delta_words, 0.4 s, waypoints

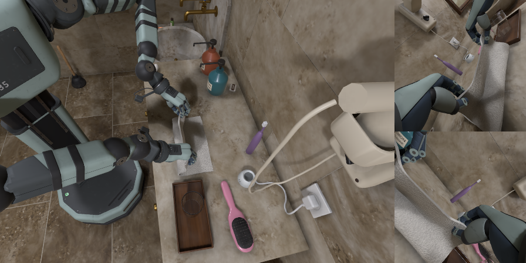R 7 641 297, 26 96 6, 95 -27 18, 0, tips 13 37 103, 18 49 106, 3 48 104, -11 47 101. L -23 639 479, 22 97 -9, -88 24 41, 3, tips 11 -35 103, 18 -47 105, 4 -54 104, -11 -47 102. Camera 737, 6 84 53, 100 -7 0

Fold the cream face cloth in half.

R right 34 down 19 away 5 tipaway 0t501510496i499490496m500498499r500500500 L right 33 down 19 away 7 tipaway 2 ccw 13 tipleft 6 close 3t502494498i500507498m500501500r500501500
